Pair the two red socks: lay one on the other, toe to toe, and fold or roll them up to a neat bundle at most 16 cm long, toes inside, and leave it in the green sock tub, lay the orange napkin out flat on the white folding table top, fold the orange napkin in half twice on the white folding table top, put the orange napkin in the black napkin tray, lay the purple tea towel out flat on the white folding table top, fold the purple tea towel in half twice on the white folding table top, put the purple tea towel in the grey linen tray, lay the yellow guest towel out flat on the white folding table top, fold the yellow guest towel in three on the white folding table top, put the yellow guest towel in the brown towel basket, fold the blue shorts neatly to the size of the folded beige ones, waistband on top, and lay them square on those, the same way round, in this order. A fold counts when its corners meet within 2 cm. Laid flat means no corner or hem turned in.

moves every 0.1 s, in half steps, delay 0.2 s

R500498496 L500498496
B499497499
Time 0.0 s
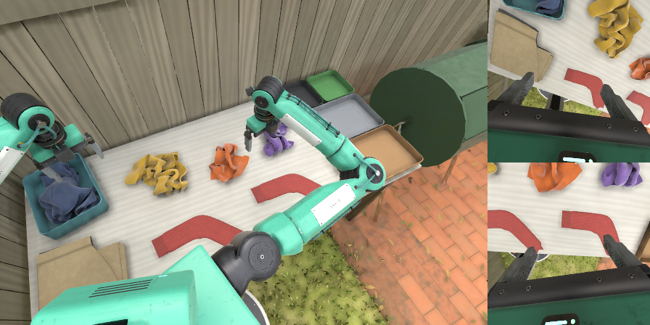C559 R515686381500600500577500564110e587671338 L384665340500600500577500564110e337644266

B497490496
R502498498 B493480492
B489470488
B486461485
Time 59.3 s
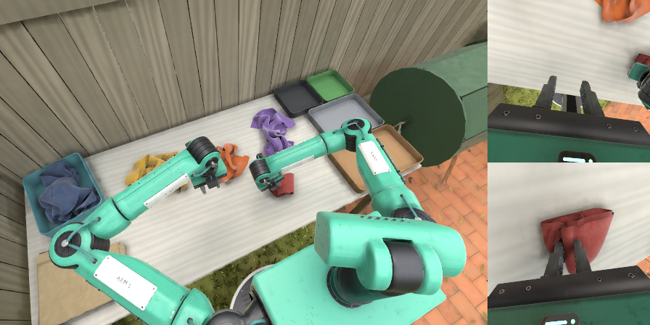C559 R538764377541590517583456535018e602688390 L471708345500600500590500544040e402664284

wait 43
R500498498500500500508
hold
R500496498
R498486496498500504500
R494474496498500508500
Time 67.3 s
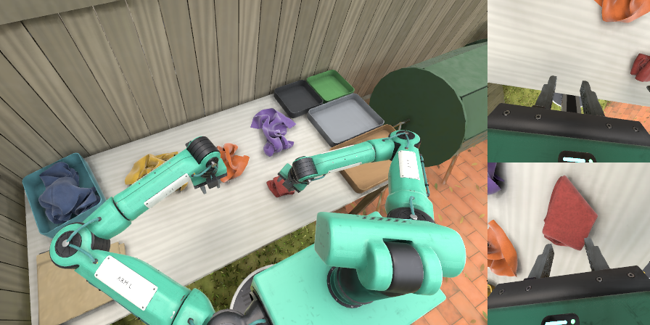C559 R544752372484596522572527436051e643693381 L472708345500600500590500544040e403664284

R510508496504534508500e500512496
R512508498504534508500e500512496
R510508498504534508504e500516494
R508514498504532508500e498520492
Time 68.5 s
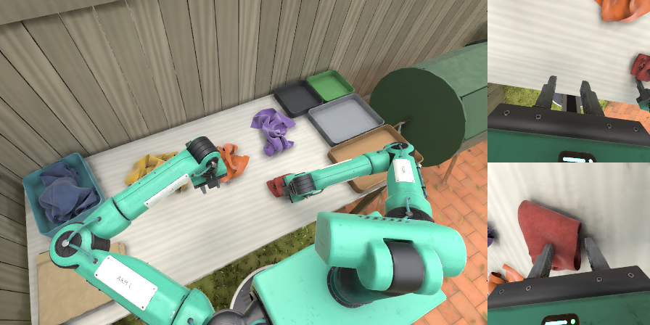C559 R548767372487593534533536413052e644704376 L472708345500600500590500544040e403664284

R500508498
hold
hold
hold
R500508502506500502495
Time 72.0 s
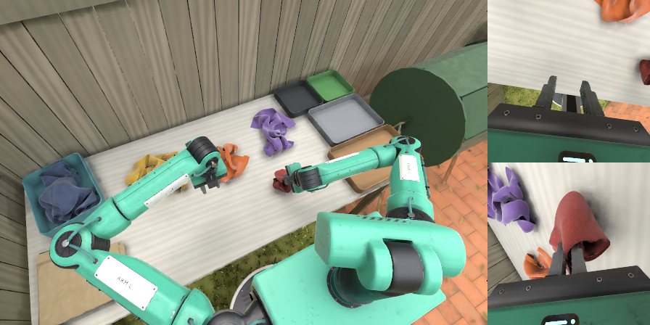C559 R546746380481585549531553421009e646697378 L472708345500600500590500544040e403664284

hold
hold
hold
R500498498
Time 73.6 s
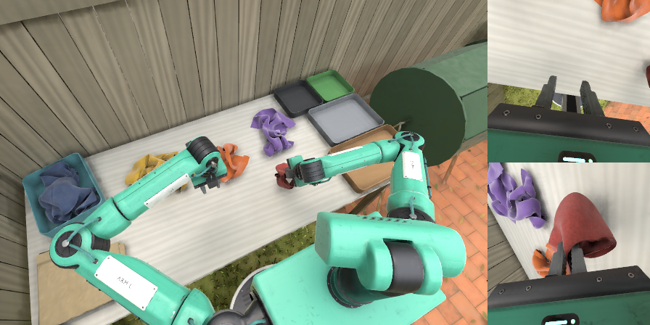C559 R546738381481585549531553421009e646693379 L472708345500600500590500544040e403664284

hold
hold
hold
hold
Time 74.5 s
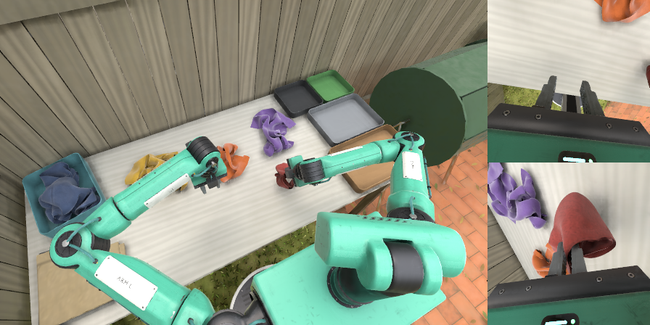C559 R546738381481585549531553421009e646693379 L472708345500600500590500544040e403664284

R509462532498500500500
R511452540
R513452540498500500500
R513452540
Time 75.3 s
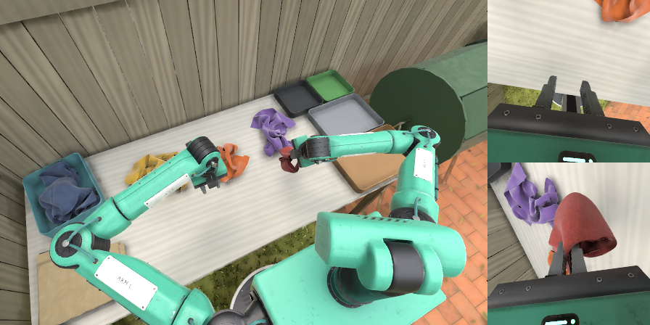C559 R550723395481586547531551420009e652684378 L472708345500600500590500544040e403664284

R502490508500500500500
R500498498
hold
hold
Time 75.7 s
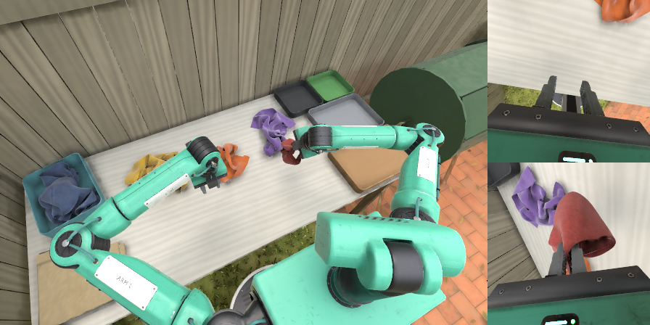C559 R551719399482587546531550419009e653681378 L472708345500600500590500544040e403664284

hold
hold
B501497500
B502489500
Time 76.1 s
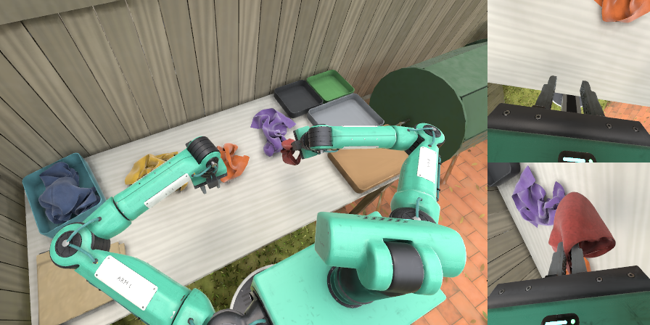C559 R551719399482587546531550419009e653681378 L472708345500600500590500544040e403664284

B505479500
B507470500
B509461500
B511453500
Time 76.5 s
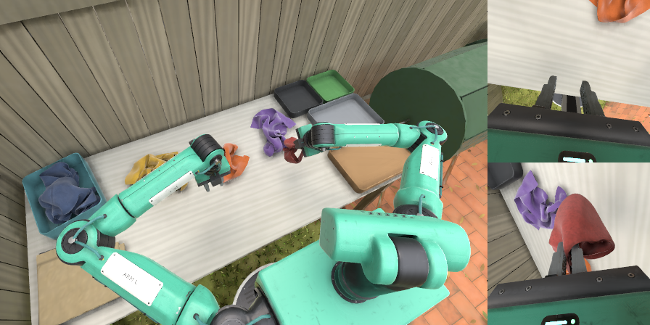C559 R555718402482587547531550419009e657681381 L476708348501600500590499544040e406664287

B513446500
B514440500
B515437500
B516434500
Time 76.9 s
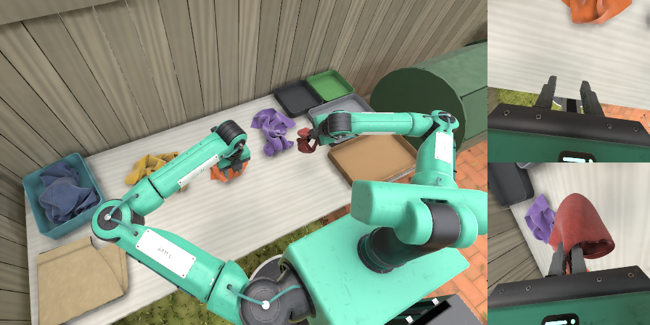C559 R572719417482587546531550419009e672681394 L493708363500600500590500544040e421664299

B516432500
B515433500
B515435500
B514439500
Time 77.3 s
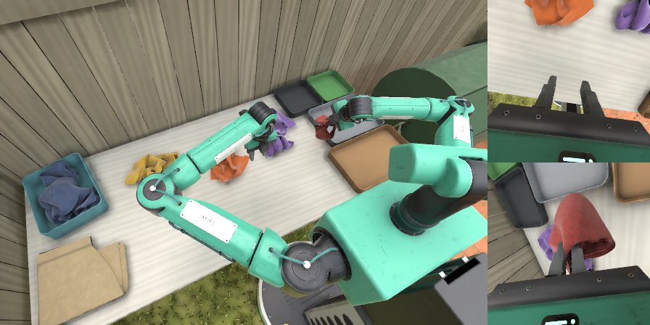C559 R595719435482587546531550419009e695681412 L516708382500600500590500544040e444664318

B514442500
B512450500
B510456500
B508465500
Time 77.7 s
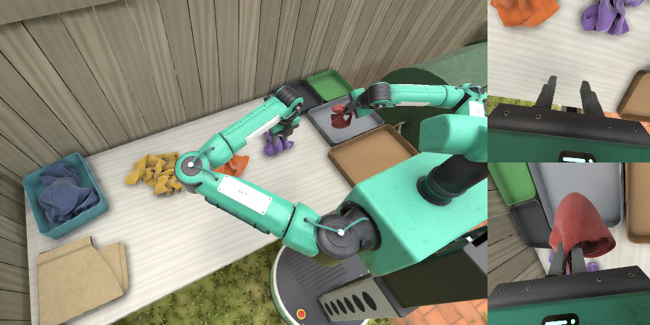C559 R616719452482587546531550419009e716681429 L536708398500600500590500544040e465664335

B506474500
B504483500
hold
hold
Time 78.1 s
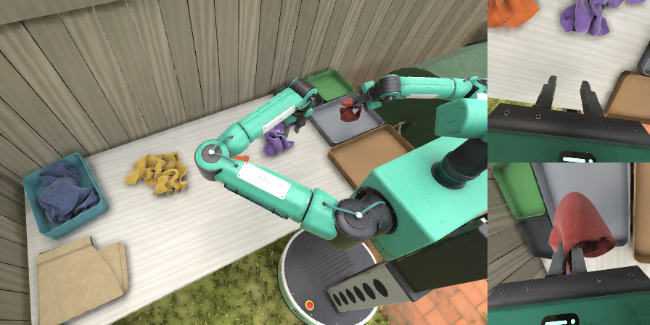C559 R627719461482587546531550419009e728681439 L547708407500600500590500544040e477664345

hold
hold
hold
hold
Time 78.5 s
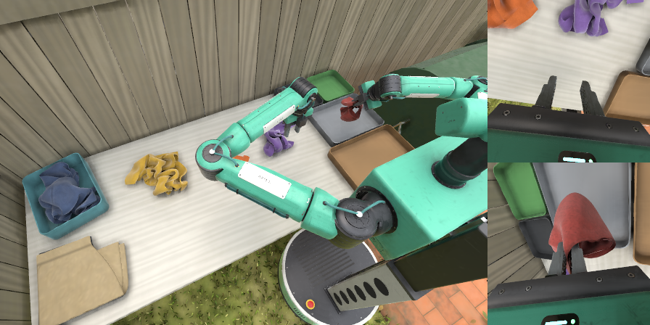C559 R627719461482587546531550419009e729681441 L547708407500600500590500544040e479664346

hold
hold
hold
hold
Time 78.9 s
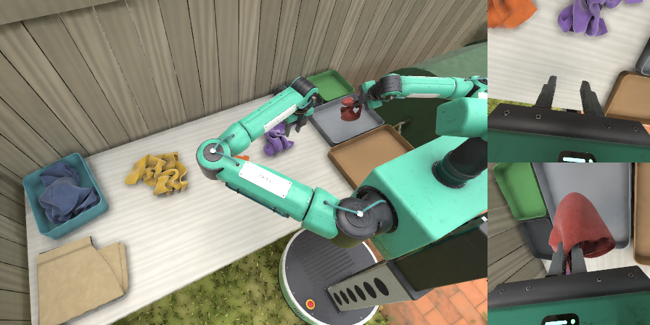C559 R627719462482587546531550419009e730681440 L548708408500600500590500544040e479664346

R500498504
R499500530
R497502558500498500500
R496502570498496500500
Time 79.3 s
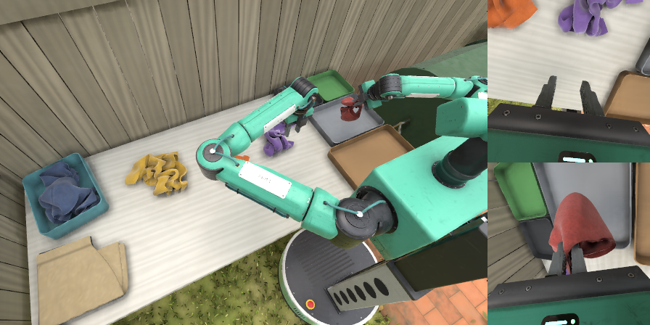C559 R627719463482587546531550419009e729681440 L548708407500600500590500544040e479664346

R496502572
R498500570500498500500
R498502570
R498502570500498500500
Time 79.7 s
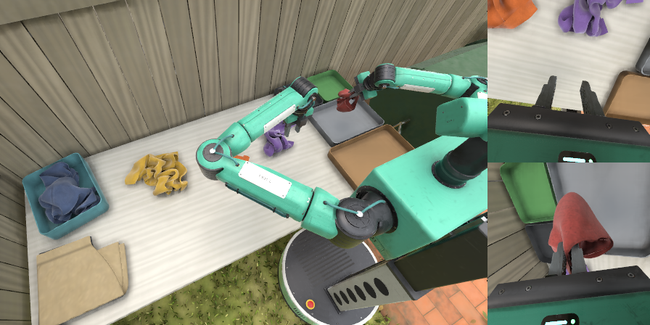C559 R627720478481587545533548419009e729681441 L548708408500600500590500544040e479664346

R496504570500496500500
R496502570
R496502572500498498500
R498500570500498498500
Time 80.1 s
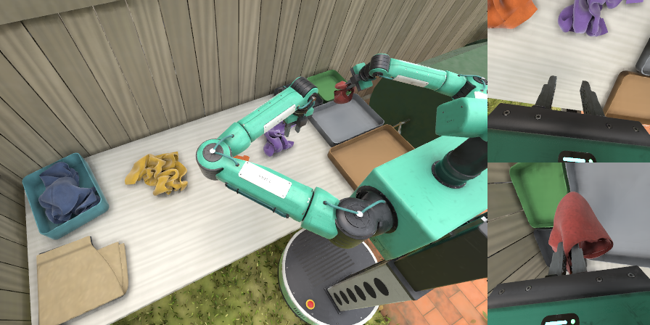C559 R626721494481588544535548419009e726681442 L548708407500600500590500544040e479664346

R499500568500498500500
R497500568500498500500
R496500570500496500500e464494517
R496502570
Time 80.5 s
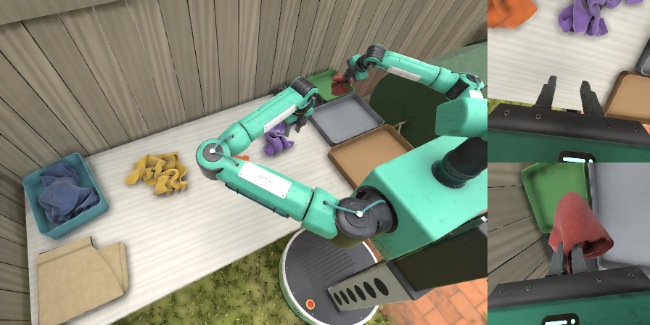C559 R626722509481589542536547419009e721682445 L548708407500600500590500544040e479664346

R498502570500498500500
R496502570500498500500
R497504568500498500500
R495518554500498498500
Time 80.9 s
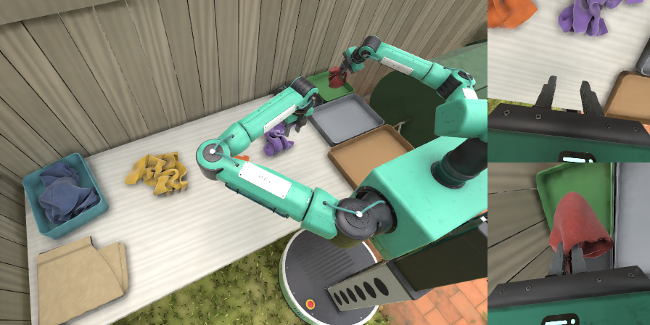C559 R625723525480589541538546420009e713681448 L548708407500600500590500544040e479664346

R493532538498498498500
R493540528498500498500
R495542528
R493540528498500498500
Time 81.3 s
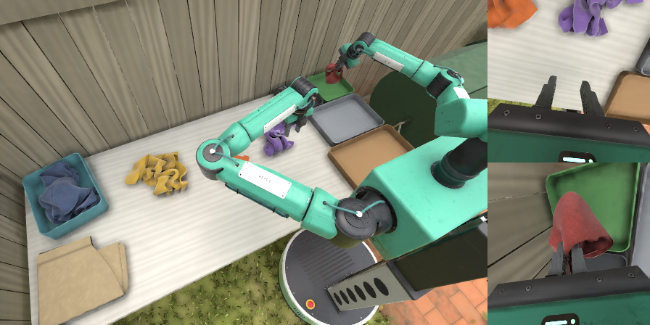C559 R624728537480590539540544420009e704682451 L548708407500600500590500544040e479664346

R493536526
R494520516
hold
R502496496
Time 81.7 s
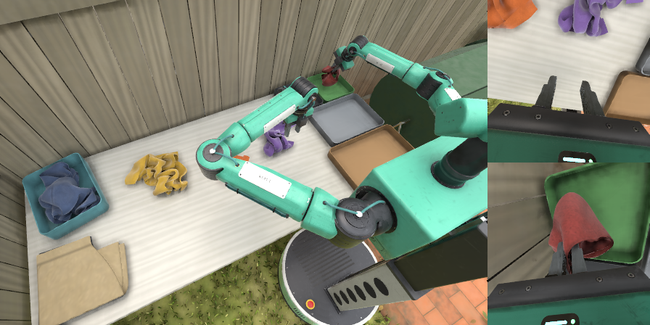C559 R622737543481591538540542419009e696685452 L548708408500600500590500544040e479664346

hold
hold
hold
hold
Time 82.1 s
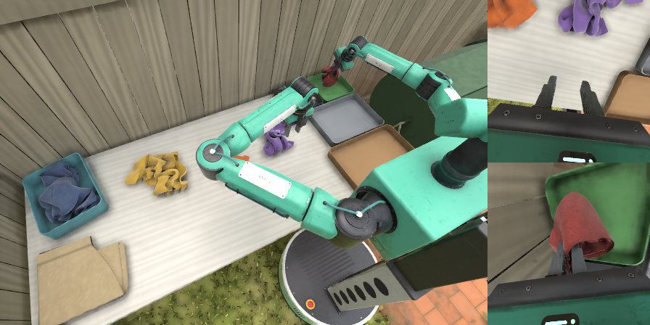C559 R623737543481590538540543419009e695685452 L548708407500600500590500544040e479664346

R498496498
hold
hold
hold
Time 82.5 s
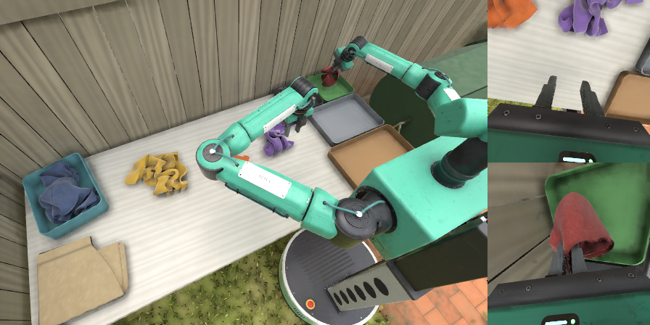C559 R622737543481590538540543419009e695685452 L548708407500600500590500544040e479664346

hold
hold
hold
hold
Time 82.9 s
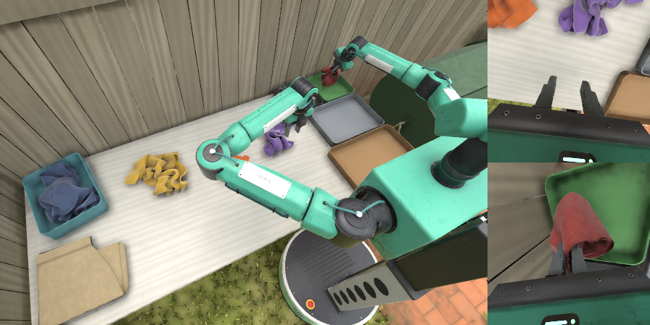C559 R622737543481590538540543419009e695685452 L548708407500600500590500544040e479664346

hold
hold
hold
hold
hold
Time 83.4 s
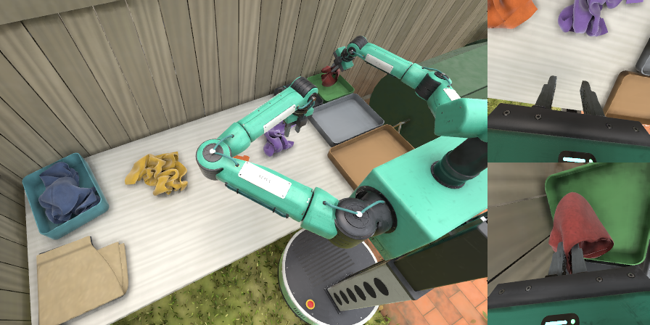C559 R622737543481590538540543419009e695685452 L548708407500600500590500544040e479664346

hold
hold
R500514498
R500530500
R500540500
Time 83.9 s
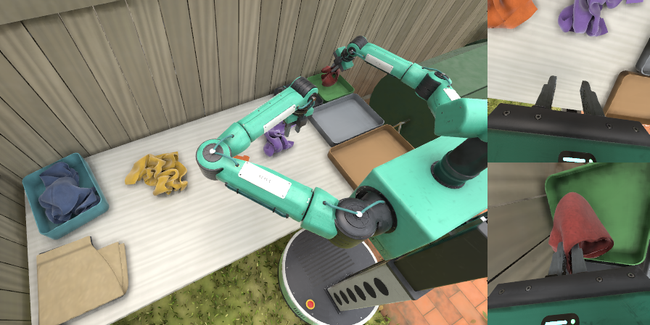C559 R622737543481590538540543419009e695685452 L548708407500600500590500544040e479664346

R500538500
R500530496500500500500
R504524492498500498500
R506522488
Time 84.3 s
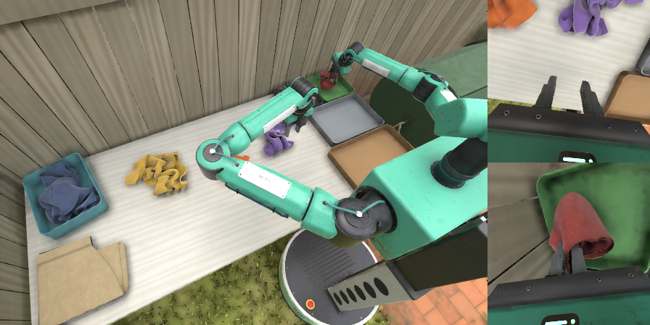C559 R622746544481591538540543419009e693689452 L548708408500600500590500544040e479664346

R506522488498500498500
R506522486498500500500
R506522484498500500500
R508524484498500498500
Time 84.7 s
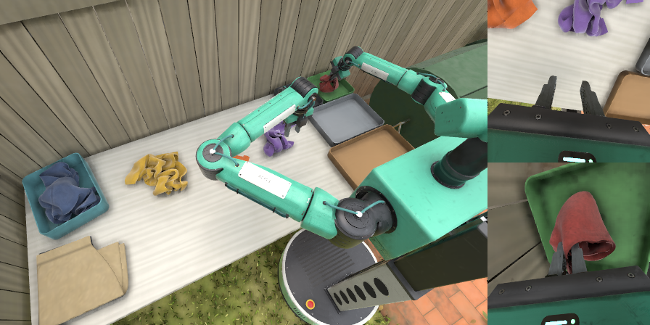C559 R623751542482591537541541418009e694691451 L548708407500600500590500544040e479664346

R508522484498500498500
R506520484
R506518484498500500500
R508518484496500500500
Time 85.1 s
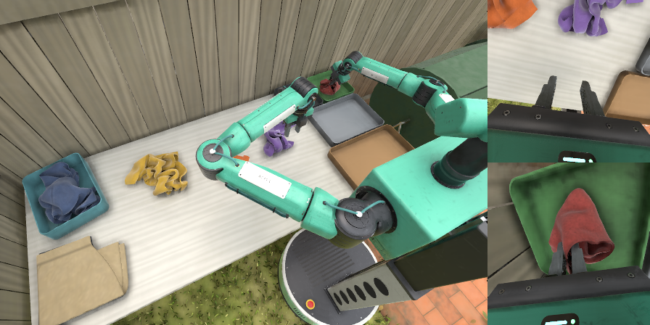C559 R625757539483592535541539418009e695693450 L548708407500600500590500544040e479664346

R506518484
R504518486498500498500
R504518488
R506518488498500498500
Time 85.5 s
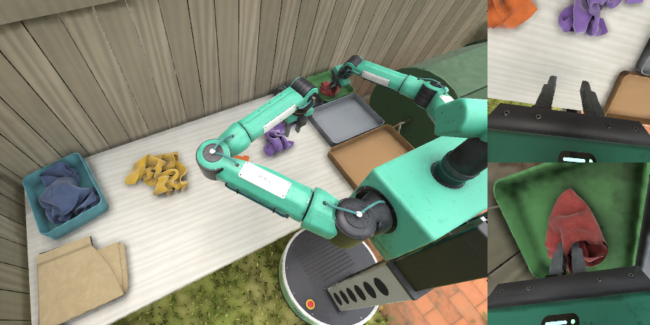C559 R626761536483593534541538417009e698695449 L548708407500600500590500544040e479664346

R506516490
R504508492498500500500
hold
R500500498
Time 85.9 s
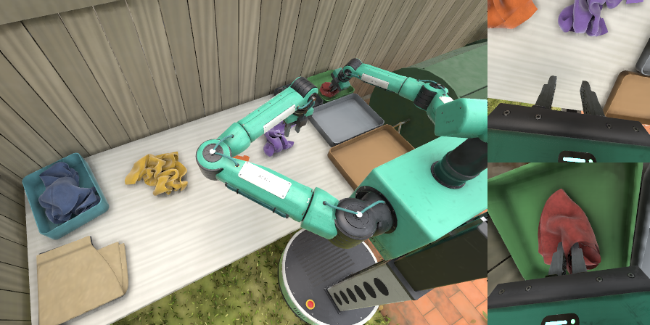C559 R627765535484593533541537416009e698697449 L548708407500600500590500544040e479664346

hold
hold
R502498496
R502498494498500498514
R502498494498500498508
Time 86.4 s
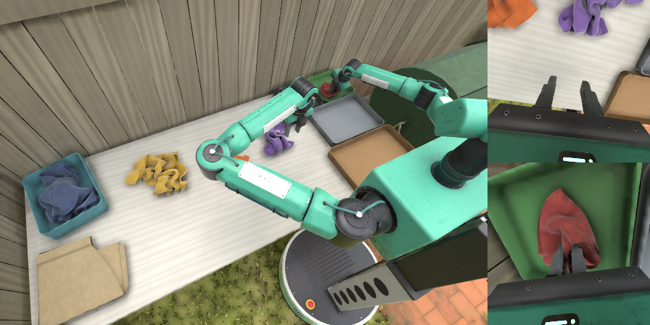C559 R627765534484593533541536416009e698697449 L548708407500600500590500544040e479664346

R502498496498500500504
R502496496
R502496494500500500509
R502496494500500498500
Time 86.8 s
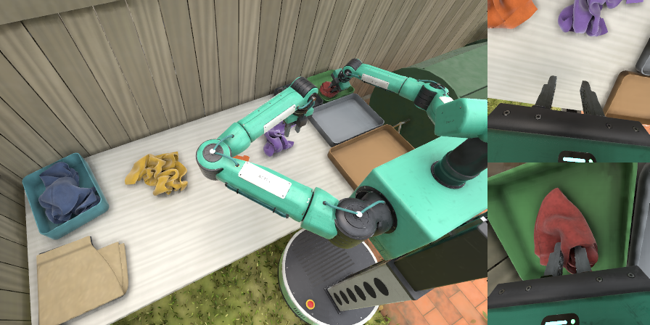C559 R627765534484594531541535416026e698697449 L548708407500600500590500544040e479664346

R502494494
R504484490498500500500
R506474484496500498503
R508468482496500498500
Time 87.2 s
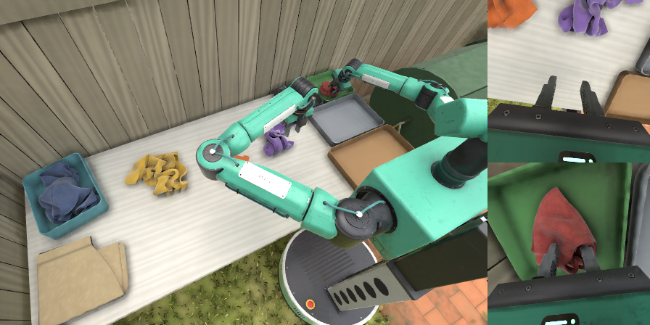C559 R628764533485594531541535416035e699696449 L548708407500600500590500544040e479664346

R506466484496500498500
R504458488494500498500
R498446492492500496500
R496440494490500496500
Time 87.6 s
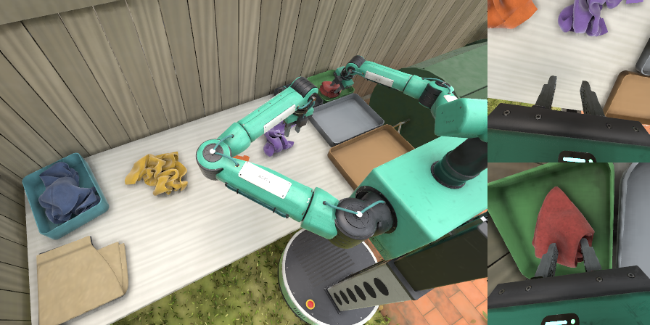C559 R629759530486595529542532415038e702694449 L548708407500600500590500544040e479664346

R494436494490498496500
R490430492490494494500
R482420490488490494500
R478416488488490494500
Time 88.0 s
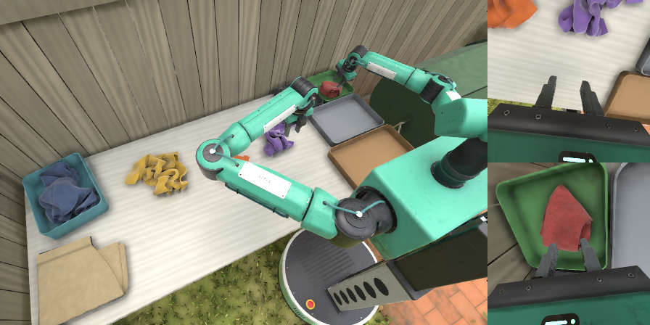C559 R629747529489597522543525413038e701688450 L548708407500600500590500544040e479664346

R480424488488490494500
R488452492
R496480496498498498500
hold
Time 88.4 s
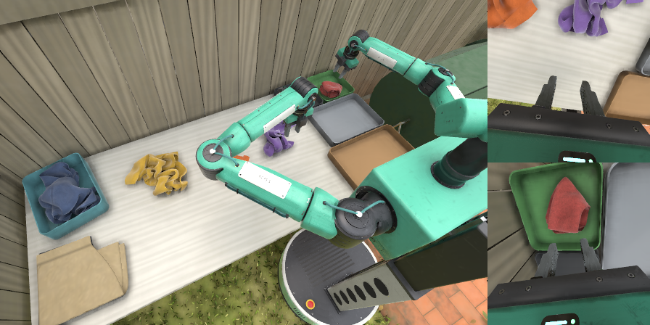C559 R625731527492599513550516415038e695680453 L548708407500600500590500544040e479664346

hold
hold
hold
R509490468500484498500
